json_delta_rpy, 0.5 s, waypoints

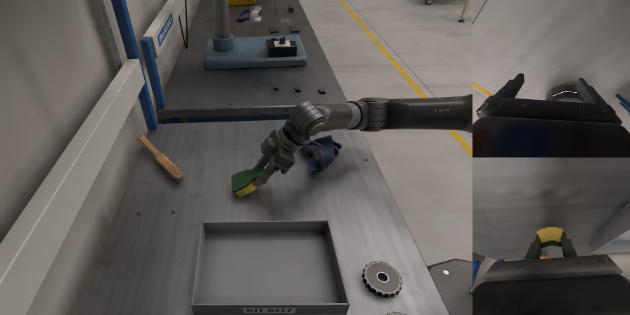R 557 -674 953, 43 -38 -82, 66 75 0, 36. L 641 234 685, 0 0 -100, 0 -100 0, 110. Camera 1010 -242 1547, -50 -57 -65, -72 69 -5

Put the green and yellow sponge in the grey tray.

{"right": {"position": {"x": -2.5, "y": 2.1, "z": 0.0}, "rotation": {"roll": 0.5, "pitch": 0.3, "yaw": 0.0}, "grip": 0.31}, "left": {"position": {"x": 0.2, "y": 0.0, "z": -0.2}, "rotation": {"roll": 0.0, "pitch": -0.1, "yaw": 0.0}}}
